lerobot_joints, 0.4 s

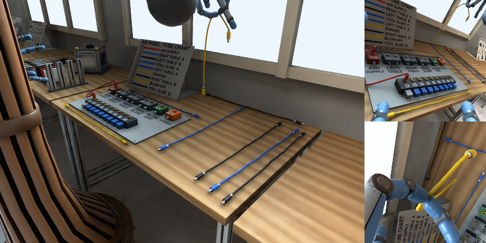R joints -101 -48 93 132 35 -93 -114, 635 -332 440, 55 -1 -84, -73 48 -48, 0, tips 0 -9 165, 123 0 175, -1 10 165, -115 0 177. L joints 13 -56 33 98 126 -90 34, 123 296 245, 84 -55 1, -19 -26 95, 195, tips 0 110 179, 110 0 179, 0 -109 179, -109 0 179. Torso joints 622. Camera -220 -1006 505, 63 64 -44, 72 -70 0
{"right_j1.pos": -101.0, "right_j2.pos": -47.6, "right_j3.pos": 93.0, "right_j4.pos": 131.9, "right_j5.pos": 34.8, "right_j6.pos": -93.3, "right_j7.pos": -114.2, "right_grip.pos": 0, "right_thumb_x.pos": 0.0, "right_thumb_y.pos": -9.0, "right_thumb_z.pos": 165.0, "right_index_x.pos": 122.7, "right_index_y.pos": -0.2, "right_index_z.pos": 174.9, "right_middle_x.pos": -0.9, "right_middle_y.pos": 10.2, "right_middle_z.pos": 165.1, "right_ring_x.pos": -115.4, "right_ring_y.pos": -0.4, "right_ring_z.pos": 176.9, "left_j1.pos": 13.0, "left_j2.pos": -55.8, "left_j3.pos": 33.0, "left_j4.pos": 97.9, "left_j5.pos": 125.9, "left_j6.pos": -89.8, "left_j7.pos": 33.6, "left_grip.pos": 100, "left_thumb_x.pos": 0.0, "left_thumb_y.pos": 109.8, "left_thumb_z.pos": 178.6, "left_index_x.pos": 110.1, "left_index_y.pos": 0.0, "left_index_z.pos": 178.6, "left_middle_x.pos": 0.0, "left_middle_y.pos": -109.4, "left_middle_z.pos": 179.4, "left_ring_x.pos": -109.3, "left_ring_y.pos": 0.0, "left_ring_z.pos": 179.3, "t1.pos": 621.8}

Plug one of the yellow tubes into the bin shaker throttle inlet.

{"right_j1.pos": -100.4, "right_j2.pos": -46.9, "right_j3.pos": 93.1, "right_j4.pos": 132.3, "right_j5.pos": 34.4, "right_j6.pos": -93.9, "right_j7.pos": -112.6, "right_grip.pos": 0, "right_thumb_x.pos": 0.0, "right_thumb_y.pos": -1.6, "right_thumb_z.pos": 159.4, "right_index_x.pos": 128.8, "right_index_y.pos": -0.2, "right_index_z.pos": 170.6, "right_middle_x.pos": 0.3, "right_middle_y.pos": -0.5, "right_middle_z.pos": 157.7, "right_ring_x.pos": -115.0, "right_ring_y.pos": -0.3, "right_ring_z.pos": 177.0, "left_j1.pos": 13.0, "left_j2.pos": -55.8, "left_j3.pos": 33.0, "left_j4.pos": 97.9, "left_j5.pos": 125.9, "left_j6.pos": -89.8, "left_j7.pos": 33.5, "left_grip.pos": 100, "left_thumb_x.pos": 0.0, "left_thumb_y.pos": 110.3, "left_thumb_z.pos": 178.7, "left_index_x.pos": 110.2, "left_index_y.pos": 0.0, "left_index_z.pos": 178.5, "left_middle_x.pos": 0.0, "left_middle_y.pos": -109.8, "left_middle_z.pos": 179.2, "left_ring_x.pos": -109.9, "left_ring_y.pos": 0.0, "left_ring_z.pos": 179.5, "t1.pos": 621.8}
